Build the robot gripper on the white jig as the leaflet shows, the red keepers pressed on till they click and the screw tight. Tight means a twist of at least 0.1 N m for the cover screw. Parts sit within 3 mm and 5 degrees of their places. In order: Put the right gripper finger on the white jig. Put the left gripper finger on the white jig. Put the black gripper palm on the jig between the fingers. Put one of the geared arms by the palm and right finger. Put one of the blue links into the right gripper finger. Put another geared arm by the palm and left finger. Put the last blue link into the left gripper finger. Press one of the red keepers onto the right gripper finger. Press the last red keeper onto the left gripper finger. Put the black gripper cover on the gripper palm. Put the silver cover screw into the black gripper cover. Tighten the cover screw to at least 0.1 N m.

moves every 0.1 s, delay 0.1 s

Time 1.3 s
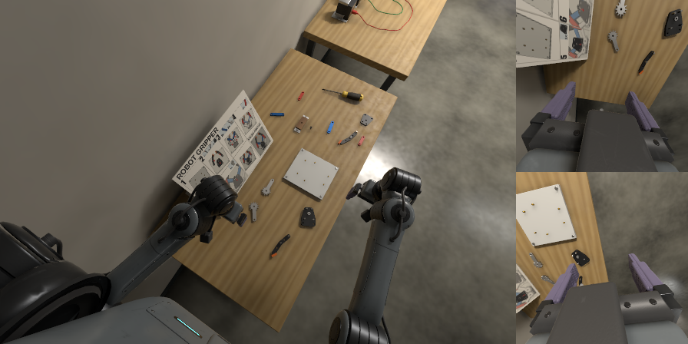C571 R585692292500600501584500445094e546641210 L475679284501600501584500445094e406644228

hold
B501496500
B505485500
B510472500
B515459500
B518450500
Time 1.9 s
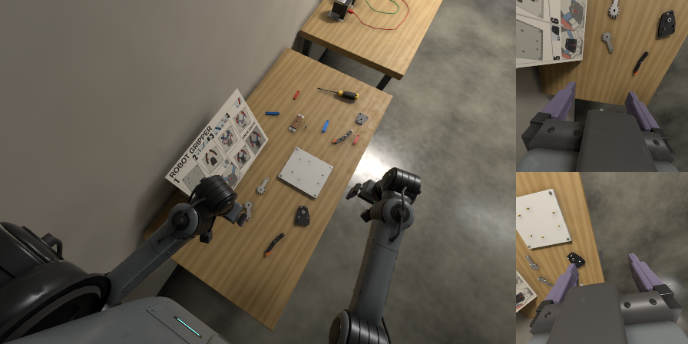C570 R590695289500600501585500447094e551644207 L481682280501600501585500447094e411647223

B519446500
B518447500
B517452500
B514460500
B510472500
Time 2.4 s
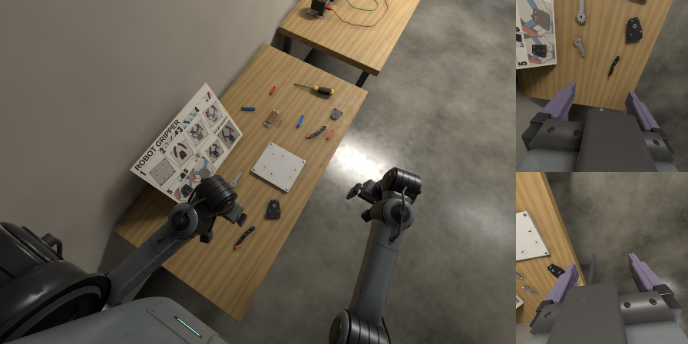C570 R592693293500600501585500447094e553642211 L482679283501600501585500447094e412644226

B505486500
hold
hold
hold
hold
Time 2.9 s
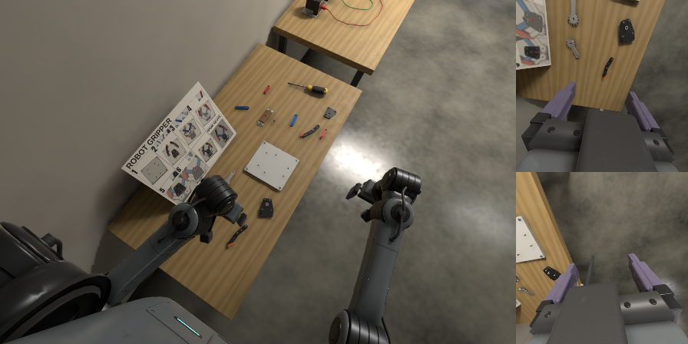C570 R590694292500600501585501448094e554643209 L481680281500600501585500448094e414645223

hold
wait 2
R500504500e500504500 L500504500e500504500
R500510500e500510500 L500510500e500510500
R500516500e500516500 L500516500e500516500
R500520500e500519500 L500520500e500519500
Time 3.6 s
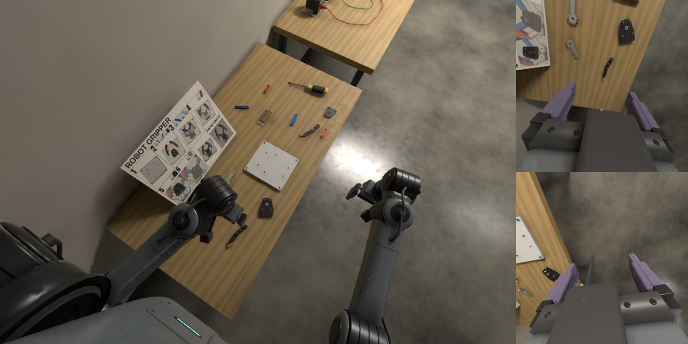C570 R589696296500600501585500447094e552644214 L479682287501600501585500447094e412647230

R500525500e500520500 L500525500e499520499
R500525500e500520500 L500524500e499520499
R500521500e500520500 L500521500e499520500
R500519500e500520500 L500520500e500520500
R500520500e500520500 L500520500e500520500
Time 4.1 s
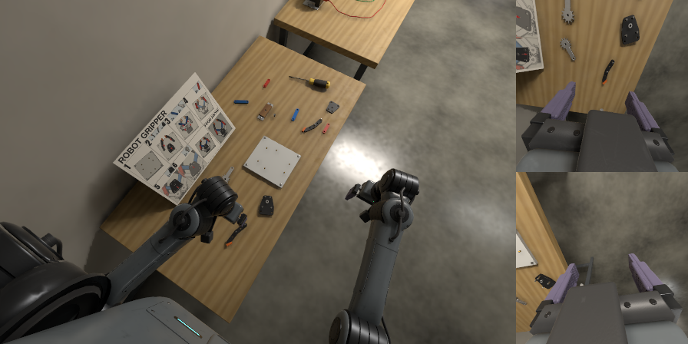C570 R589698294500600501585500448094e553645211 L479684283501600501585500448094e412647225

R500519500e500520500 L500519500e500520500
R500518500e500520500 L500519500e500520500
R500519500e500520500 L500519500e500520500
R500520499e500520500 L500519500e500520500
R500521500e500520500 L500520500e500520500
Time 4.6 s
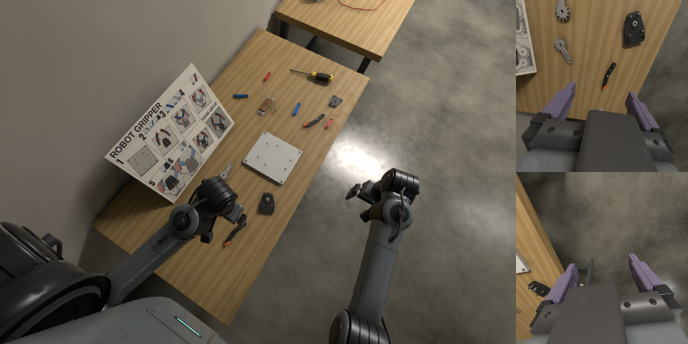C570 R586697294500600501585500448094e550645211 L477684283501600501585500447094e409647225

R500520500e500520500 L500520500e500520500
R500519500e500520500 L500519500e500520500
R500520500e500520500 L500520500e500520500
R500518500e500520500 L500518500e500520500
R500513500e500520500 L500514500e501521501
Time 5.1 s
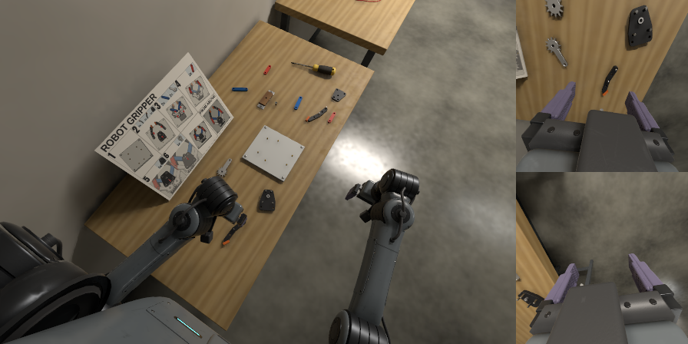C569 R586694297500600501585500448094e550641214 L477680286501600501585500448094e409644228

R500507500e500513500 L500507500e501514501
L500502500
hold
hold
hold
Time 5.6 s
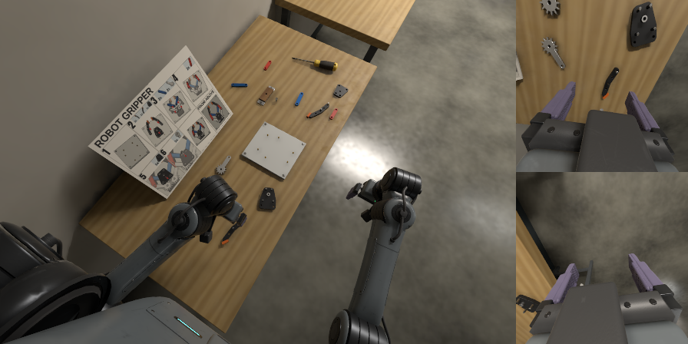C570 R590695292500600501585500447094e553644210 L480681282501600501585500447094e412647225

hold
L503507497500504500460
L506514493500508500460
L508521491500511500460
L508527491500514500500
L508529491500517500500
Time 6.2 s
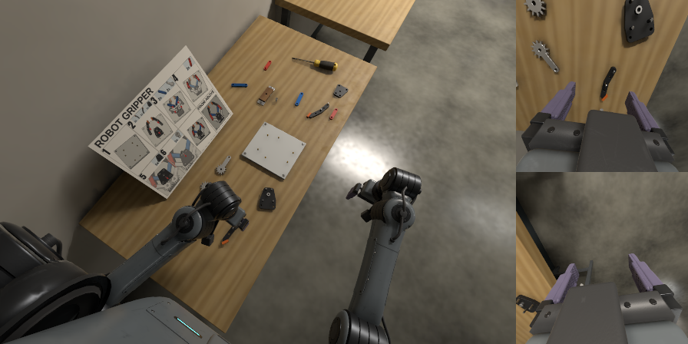C570 R590693293500600501585500447094e553642211 L482685281500600501579500438094e411644227

L507527491500516500460
L505522495500511499469
L502516498500505499500
L500509499
L500503500
